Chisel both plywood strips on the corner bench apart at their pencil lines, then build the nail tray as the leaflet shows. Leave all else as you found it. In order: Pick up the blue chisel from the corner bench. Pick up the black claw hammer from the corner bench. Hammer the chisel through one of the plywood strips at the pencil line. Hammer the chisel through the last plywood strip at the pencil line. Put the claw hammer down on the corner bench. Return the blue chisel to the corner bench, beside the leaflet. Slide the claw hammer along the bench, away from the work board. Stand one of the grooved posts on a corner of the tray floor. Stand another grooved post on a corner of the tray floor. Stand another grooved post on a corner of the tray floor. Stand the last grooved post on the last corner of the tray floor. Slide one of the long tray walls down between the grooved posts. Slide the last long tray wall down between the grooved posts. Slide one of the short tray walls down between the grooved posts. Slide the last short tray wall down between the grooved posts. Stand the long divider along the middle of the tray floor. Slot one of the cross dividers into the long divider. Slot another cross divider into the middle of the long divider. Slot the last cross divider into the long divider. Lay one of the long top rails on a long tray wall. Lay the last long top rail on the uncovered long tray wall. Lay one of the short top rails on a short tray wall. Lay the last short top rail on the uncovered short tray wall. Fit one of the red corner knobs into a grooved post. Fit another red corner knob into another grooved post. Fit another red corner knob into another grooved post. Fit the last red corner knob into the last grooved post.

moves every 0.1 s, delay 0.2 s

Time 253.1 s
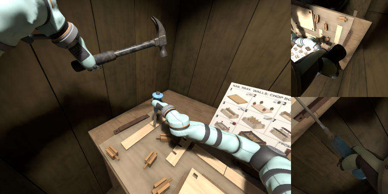C530 R521571364524493597403490523000t513553591i518533560m507530556e600585290 L454525343492534594441422523000t516448582i517469562m503467564e401532273 E491521

hold
hold
hold
hold
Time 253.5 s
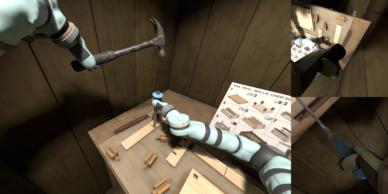C530 R521571364524494597403490523000t513553591i518533560m507530556e600584289 L454525343492533594441422522000t516448582i517469562m503467564e400532272 E491521

L500495501
L500505502499500500500
L502567502496499521500
L503610500495500535500
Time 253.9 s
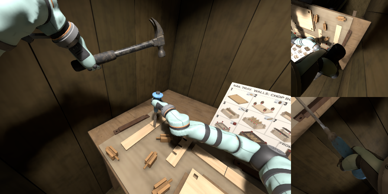C530 R521571364524494597403490523000t513553591i518533560m507530556e600584289 L454525344491534594442422523000t516448582i517469562m503467564e401532273 E491521

L501521500499501505500
L499408500503500467500
L498409496503500468500
L499472494502500487500
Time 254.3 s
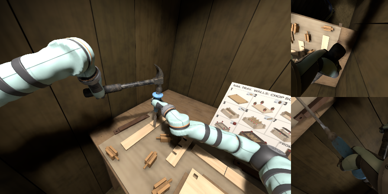C531 R521571364524494597403489523000t513553591i518533560m507530556e600584288 L454540345485534593457413525000t515448582i517469562m503466565e401533273 E491521

L501565499498500519500
L503612502495501536500
L501520502499500505500
L499407500504500468500
